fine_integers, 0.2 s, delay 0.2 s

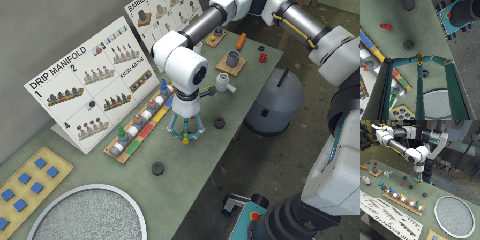R 436 11 106, -1 0 -100, -49 87 0, 8, tips 0 -11 198, 9 5 199, -9 5 199. Base. Camera 223 403 827, 29 -49 -82, -85 -52 1
43556,1112,10575,7894,-30341,-38,814,0,-1083,19849,901,523,19903,-881,508,19940,0,0,0

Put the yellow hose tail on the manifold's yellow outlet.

53076,-2310,14303,4761,-31021,-37,0,0,-183,19567,-432,-254,19350,461,-285,19382,6,13,0
